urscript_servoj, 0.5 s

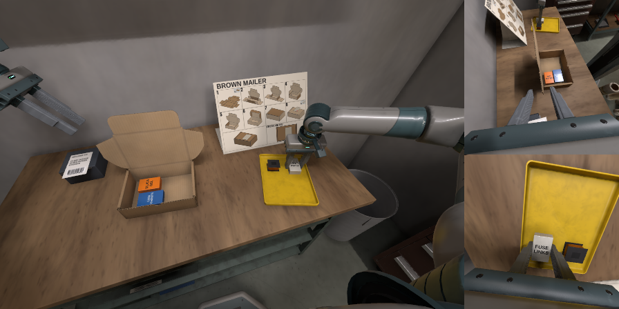R joints 83 64 -99 115 73 -74 68, 552 -384 881, 13 -3 -99, 26 97 0, 44. L joints 87 49 -67 72 -66 100 -62, 663 319 1131, -10 -54 -84, -99 5 9, 44. Torso joints 732. Base. Head -14 46. Camera 134 -20 1458, 67 -17 -72, -24 -97 0
servoj([1.4558, 1.1211, -1.7326, 1.9986, 1.2767, -1.2939, 1.1925]) # right
rq_move(167) # right
servoj([1.5189, 0.8542, -1.1685, 1.2547, -1.1440, 1.7491, -1.0810]) # left
rq_move(166) # left
set_torso([0.732])
set_base([0.000, 0.000, 0.0000])
set_head([-0.2430, 0.8026])

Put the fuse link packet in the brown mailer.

servoj([1.5491, 1.1223, -1.6875, 2.0492, 1.3650, -1.4004, 1.2111]) # right
rq_move(183) # right
servoj([1.5150, 0.8559, -1.1688, 1.2572, -1.1448, 1.7458, -1.0828]) # left
set_torso([0.734])
set_base([0.000, 0.000, 0.0001])
set_head([-0.2444, 0.8007])
